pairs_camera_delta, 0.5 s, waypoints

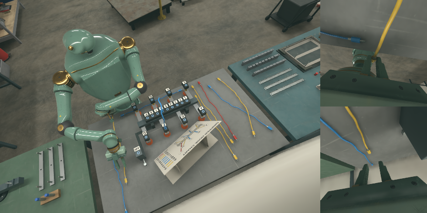R -237 368 954, 26 91 31, 96 -28 2, 30. L -377 52 1209, 1 18 98, -94 34 -5, 15. Base. Camera 1087, -13 -48 -87

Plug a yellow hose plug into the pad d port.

R: position x=-6 y=+31 z=+28 rotation rx=-3.2 ry=-0.7 rz=-2.9 | L: position x=+1 y=+0 z=+0 grip=-15 | base forward=+0 left=+0 turn_left=+0.0
